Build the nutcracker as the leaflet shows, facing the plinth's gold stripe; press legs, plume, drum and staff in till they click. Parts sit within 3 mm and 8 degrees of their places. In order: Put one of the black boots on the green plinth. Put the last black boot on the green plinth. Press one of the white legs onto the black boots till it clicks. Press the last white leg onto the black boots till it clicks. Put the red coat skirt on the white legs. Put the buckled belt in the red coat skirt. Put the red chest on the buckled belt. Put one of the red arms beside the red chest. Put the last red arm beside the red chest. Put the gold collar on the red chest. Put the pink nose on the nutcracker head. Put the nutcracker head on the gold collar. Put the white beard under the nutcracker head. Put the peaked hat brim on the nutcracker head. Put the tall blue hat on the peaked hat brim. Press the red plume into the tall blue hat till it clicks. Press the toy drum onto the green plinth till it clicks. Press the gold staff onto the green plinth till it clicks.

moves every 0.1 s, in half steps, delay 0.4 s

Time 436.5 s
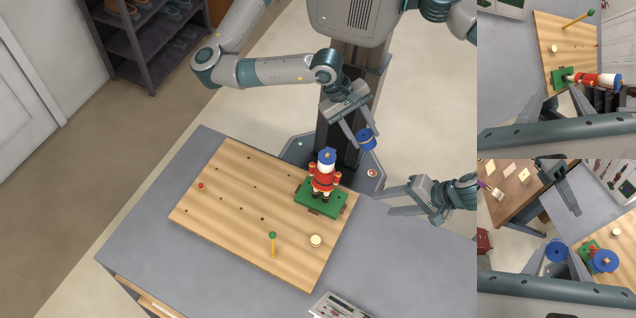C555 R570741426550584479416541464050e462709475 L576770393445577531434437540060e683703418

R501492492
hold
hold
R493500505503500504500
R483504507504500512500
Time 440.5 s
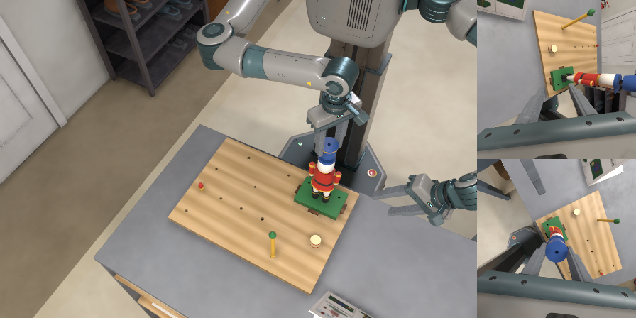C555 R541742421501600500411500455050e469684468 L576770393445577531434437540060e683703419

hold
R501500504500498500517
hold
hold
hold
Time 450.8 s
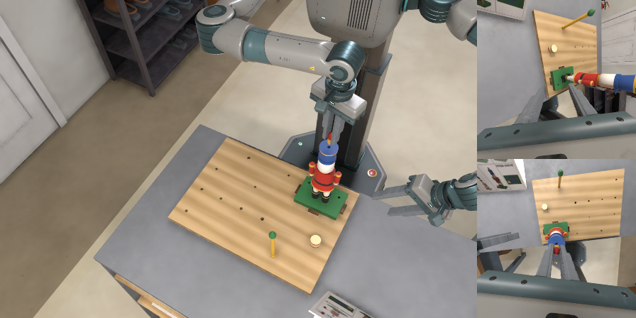C555 R541729420499600500429499571016e471671468 L576770393445577531434437540060e683702418

R499514504
R499516504
R499518504
R498518502
R500518502
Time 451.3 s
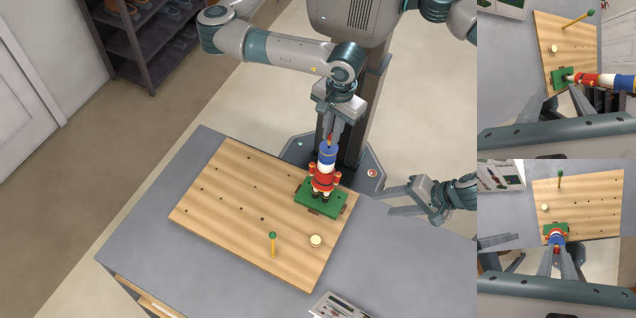C555 R541731420498600500429499571016e471671468 L577770393445577531434437540060e683702418

R500516502
R501512504
R501508504
R499506504
hold
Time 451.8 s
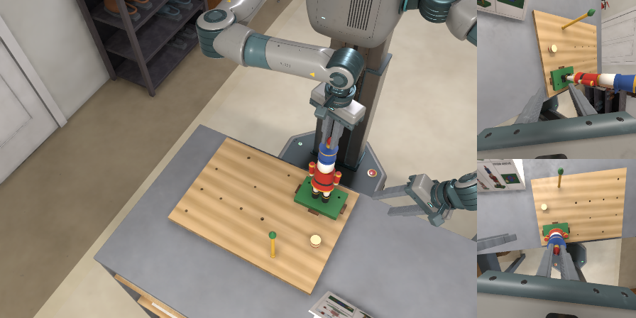C555 R541735420498600500429499571016e471674468 L576770393445577531434437540060e683702418

hold
R498498502
hold
hold
hold
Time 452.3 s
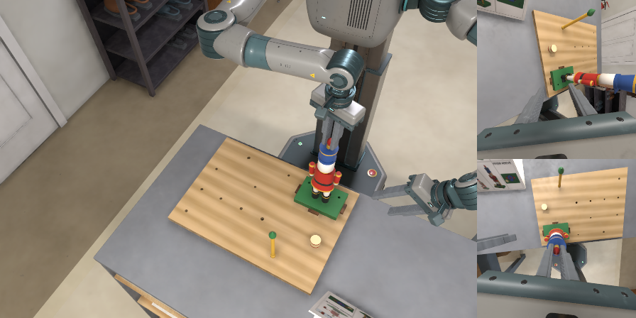C555 R541736420499600499429500571016e471675467 L576770393445577531434437540060e683702418

hold
hold
hold
hold
hold
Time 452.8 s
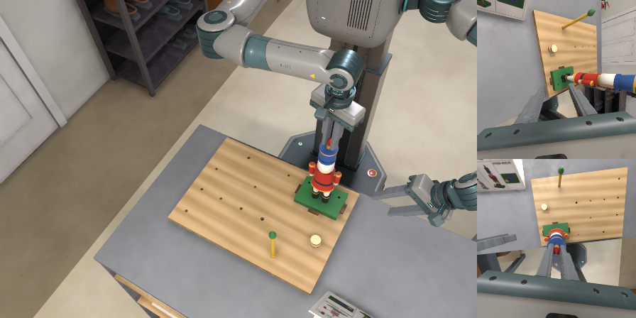C555 R541736420499600500429499571016e471675467 L576770393445577531434437540060e683702418

R499498504500500500515 L490508499492506503491
L475520498484514504500
L452540493469526509500
R499494504 L430556488455536511500
R499478504 L413570484443546512500
R499460504498500500500 L402574482437552511500
R486446504495498497500 L398576480432556508500
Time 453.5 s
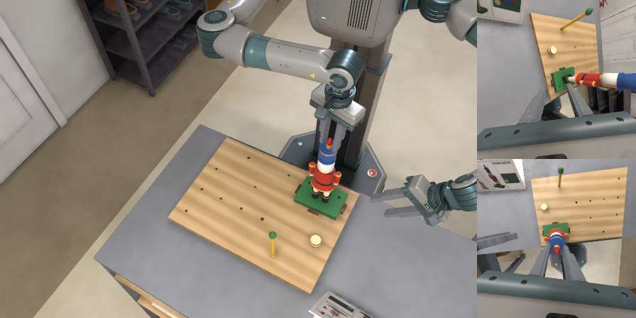C555 R541736420499600500429499571031e471675467 L574772392445578530437438547051e682703418

R472442504495496493500 L400576480432556506500
R448454506490492485500 L405570484436554503500e411540474
R429474510487490478500 L415564486443550500500
R419508524484488476500 L434546487455538498500
R417538538484488476500 L457532494469526498500
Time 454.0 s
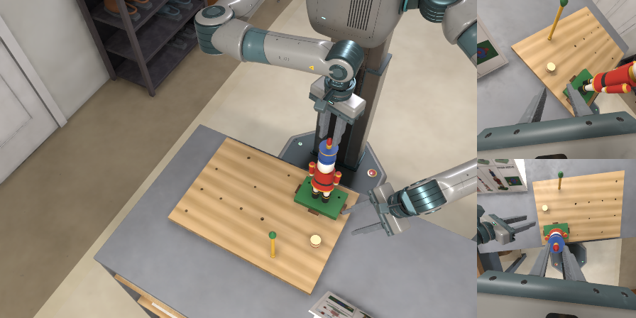C555 R540729420500600498429501570031e470672468 L554789388447584514469466589051e667713412

R423564552484490476500 L479514497
R425576557485490478500
R426584561485490478500 L500498502
R426586561485490478500e410588630
R431586565484490476500e420590643
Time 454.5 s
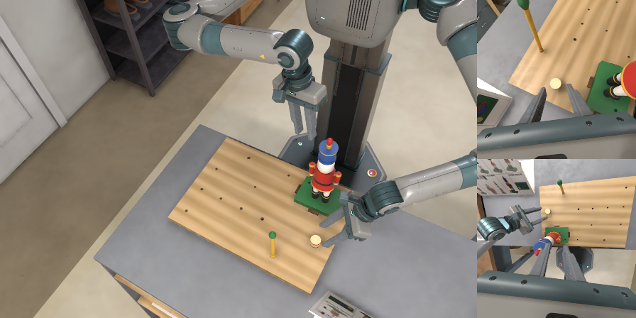C555 R523729424517598488425521563031e449677481 L538802384449586500500500600051e651721407

R437584568482488474500e433590651
R449578568478488473500e446586657
R459572567478488473500
R473552552481490479500
R485534537486494486500
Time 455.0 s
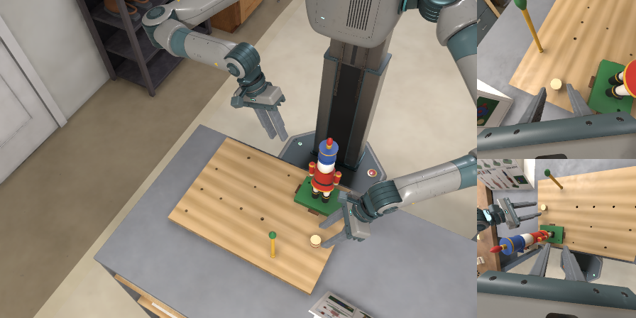C555 R507748438536591478426542553031e425699510 L538802384449586499501501600051e651721407

R494518517493498493500
hold
R502500502
hold
hold
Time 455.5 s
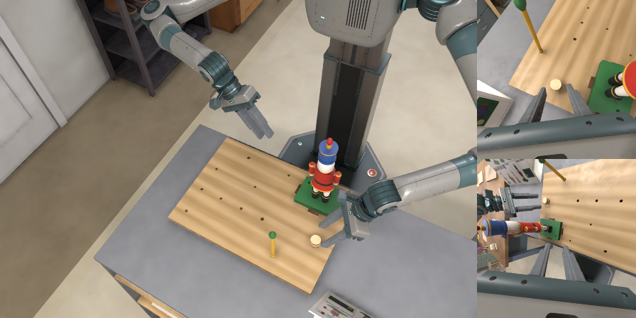C555 R499761450552579468431561540031e417714540 L538802385449586499501501600051e651721407

hold
hold
hold
L502498502
hold
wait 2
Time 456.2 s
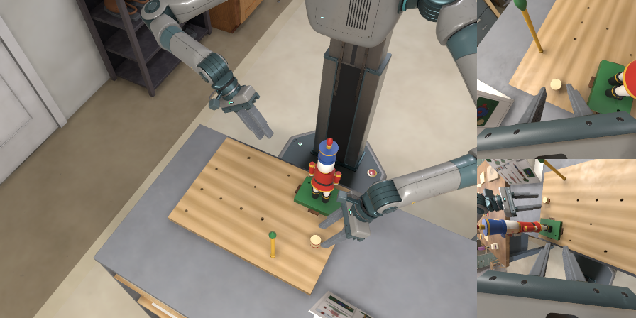C555 R499761450553579468432562540031e416714542 L538802384449586499501501600051e651721407

L496506501
L488516502
L482528503498502500500
L478534501
L480534503
L482528503
L488522504
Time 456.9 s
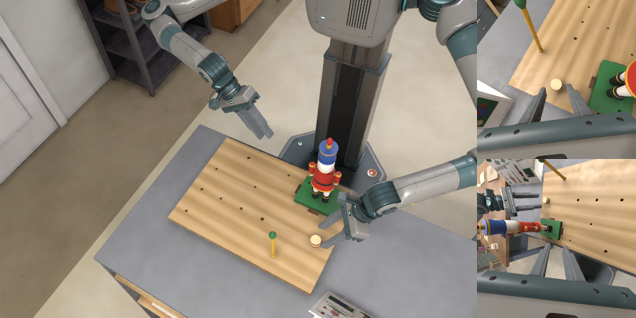C555 R500761450553579468432562540031e416714542 L537803384449586500501501600051e650722407

L490514501
hold
L498500500
hold
hold
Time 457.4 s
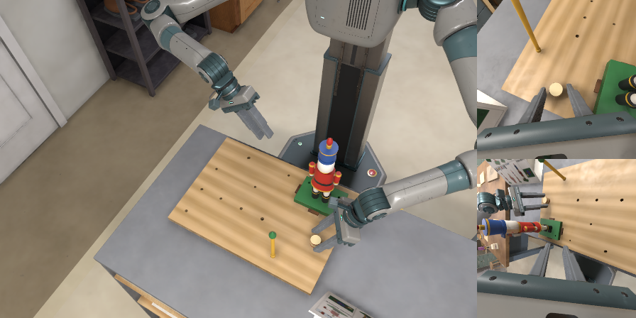C555 R499761450553579468432562540031e416714542 L532810384449586499502502600051e644726408

L500498502500500500460
L500498502500500500460
L500498502500500500460
L502498502500500500490
L502498502500500500490
L502498502500500500490
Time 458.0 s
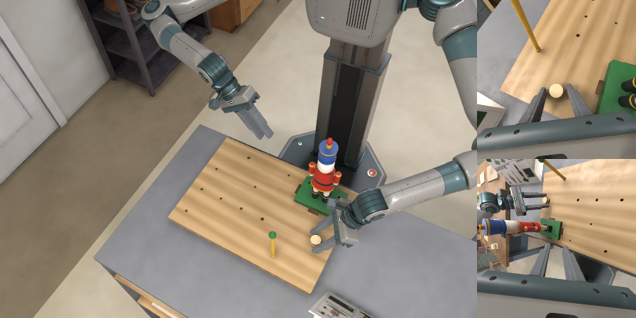C555 R499761450553579468432562540031e416714542 L532812384449586499502502600043e643727408

L500496502
L500490502
L500478502
L502464502
L509452505
L520444509
L539442519e544464498
L565444529
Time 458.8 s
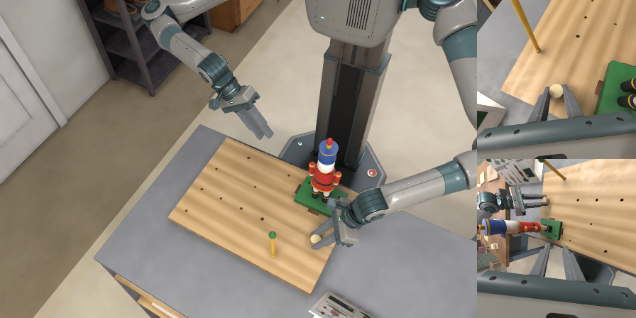C555 R499761450553579468432562540031e416714542 L532810384449586499502502600030e644727408

L584454548
L591468570
L580484591
L560500608
L537512614
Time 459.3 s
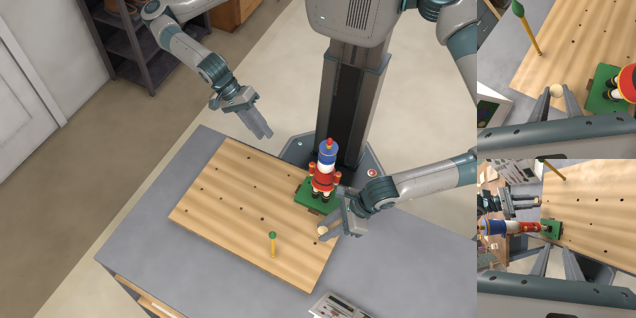C555 R499761450553579468432562540031e416714542 L538799387449586499501502600030e652720407

L514522611
L501526593
L496522567
L498514541
hold
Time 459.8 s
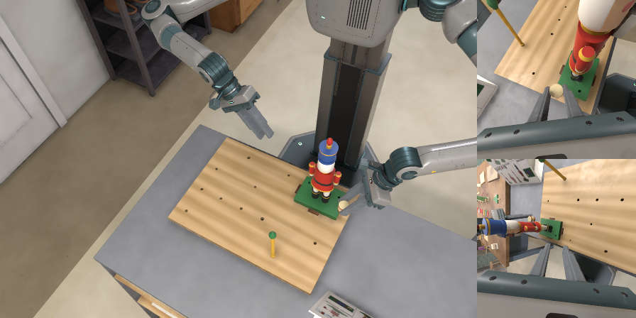C555 R500761450553579468432562540031e416714542 L554796407449586499501502600030e671717415

hold
hold
hold
L500502502
L500508502
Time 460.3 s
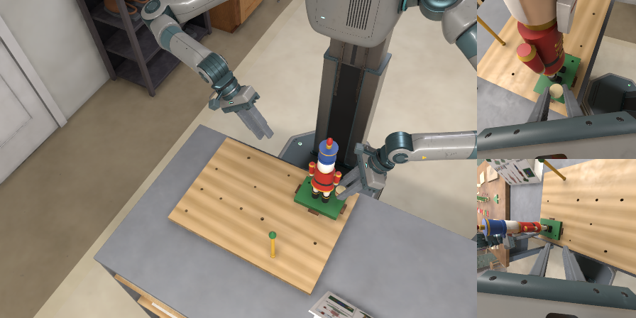C555 R499761450553579468432562540031e416714542 L554800421449586499502502600030e671722417

L502514502500500498500
L502518502
L502518502e492504497
L503516504
L500514502
L500516502
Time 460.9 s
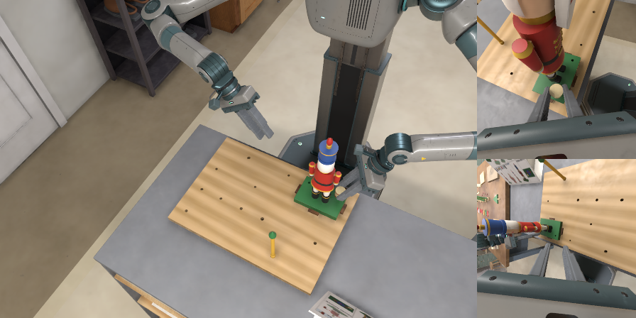C555 R500761450553579468432562540031e416714542 L554802421450586499502502600030e671723417

L500514502
L500508502
L502506502
hold
hold
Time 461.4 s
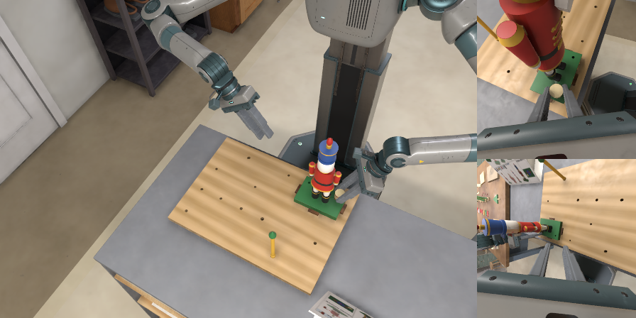C555 R499761450553579468432562540031e416714542 L554806421450586499502502600030e670724417

L500498502500500500500
hold
hold
hold
R501504490494498503500 L500498502500500500515
R500512474489496510500
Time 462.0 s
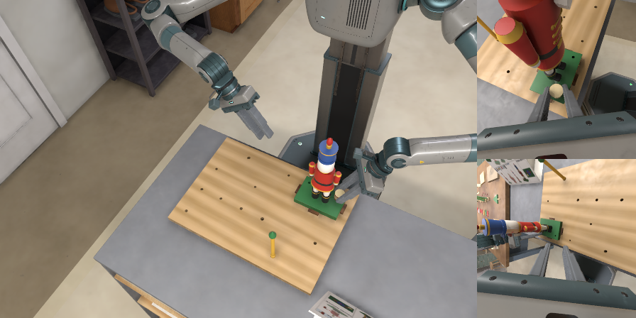C555 R499761450553579468432562540031e417714542 L554806421449586499502502600030e670724417

R502528443483494521500 L504498501
R502540415474492530500 L510494501500500498500
R502550391467490539500 L518480499
R502556376464490544500 L526462498502498500500
R504560372464488548500 L534444487510488501500
R503560370465490550500e559538409 L541432474524476501500
